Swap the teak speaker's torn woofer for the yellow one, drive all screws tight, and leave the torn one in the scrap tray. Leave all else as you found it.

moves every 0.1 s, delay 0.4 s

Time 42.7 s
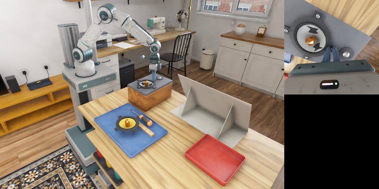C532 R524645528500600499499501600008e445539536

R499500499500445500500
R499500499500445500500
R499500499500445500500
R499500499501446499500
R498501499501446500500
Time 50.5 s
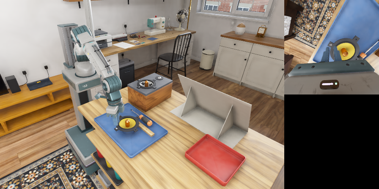C532 R469653429499600499531501595014e419558492

R525480534500537500500
R526489538500537500500
R527496540501537500500
R528500540501537500500
R530501540501538500500
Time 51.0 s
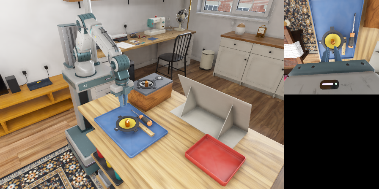C532 R481635445499600499584501554014e426545507

R530501541500538500500
R528502541500537500500
R527502541500537500500
R527501540501537500500
R528500540501537500500
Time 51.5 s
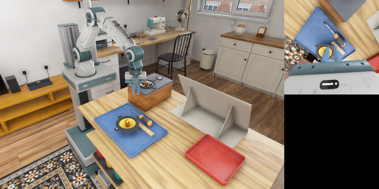C532 R497634468499600500599501486014e436540521

R526501537500538500500
R524502533500538500500e523507526
R521506529500537499500
R518510524500537499500
R512515518500537500500
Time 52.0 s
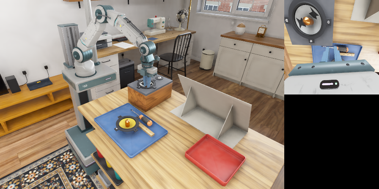C532 R514634493500600501560501420014e445539536

R507518511500536500500
R503517505501530500500
R501514501501521500500
R500508500500511500500
hold
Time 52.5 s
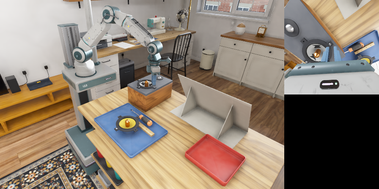C532 R523641503501600501496501400014e453542544

R498501499
hold
hold
hold
R499505499
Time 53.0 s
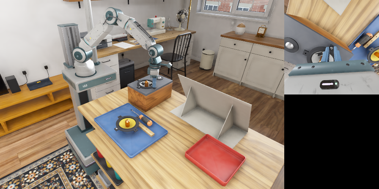C532 R523643504501600501482501402014e455544545

R500508499500496500500
R500506499500477500500
R499502499500456499486
R498500499500447499500
R498501498500446500500
R499501498500445500500
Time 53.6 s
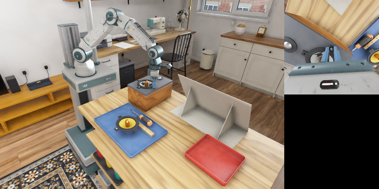C532 R524645504500600501497501400014e455544544

R499501499500445500500
R499501499500445500500
R499501499500445500500
R499501498500445500500
R499501498500446500500
